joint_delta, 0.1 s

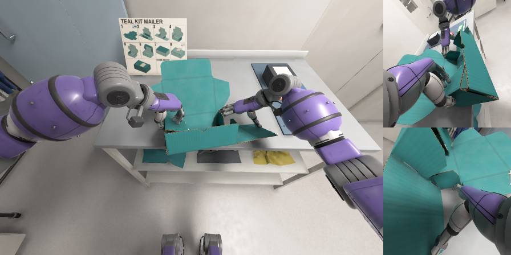R joints 59 35 -29 83 67 -82 -50, 521 -212 843, -5 -13 -99, 35 93 -14, 96, tips 17 -30 114, 28 139 101, 5 154 101, -17 145 97. L joints 76 48 -60 123 60 -67 11, 440 69 949, 4 3 -100, -56 83 0, 35, tips 14 -13 124, 23 -65 123, 6 -60 123, -10 -44 56. Torso joints 451. Base. Head 0 54. Camera 150 0 1326, 58 0 -81, 0 -100 0

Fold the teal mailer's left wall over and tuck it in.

R498497497505506500492500t503500500i511510486r500500500 L498505501500505505492490t501489499i501495501m500495501r500500501 B500500500 E501500
